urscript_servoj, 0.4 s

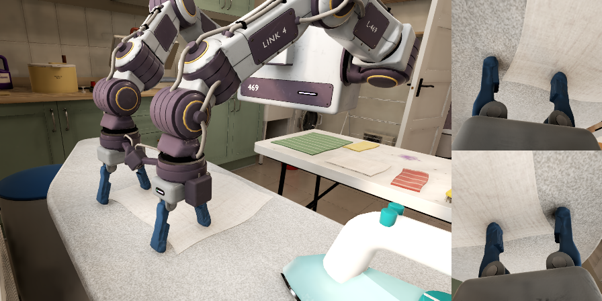R joints 115 -8 23 71 25 -43 -89, 475 -92 893, 0 0 -100, 100 -1 0, 72. L joints 115 -11 19 68 19 -46 -86, 481 86 893, -1 0 -100, -100 1 1, 72. Torso joints 482. Base. Camera 708 357 1135, -72 -62 -31, -66 75 4
servoj([2.0124, -0.1364, 0.4075, 1.2432, 0.4280, -0.7452, -1.5545]) # right
rq_move(0) # right
servoj([2.0040, -0.1863, 0.3341, 1.1946, 0.3260, -0.7951, -1.5045]) # left
rq_move(0) # left
set_torso([0.482])
set_base([0.000, 0.000, 0.0000])

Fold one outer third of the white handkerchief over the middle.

servoj([2.0154, -0.1351, 0.4112, 1.2558, 0.4282, -0.7344, -1.5502]) # right
rq_move(85) # right
servoj([2.0139, -0.1826, 0.3385, 1.2218, 0.3271, -0.7683, -1.5005]) # left
rq_move(85) # left
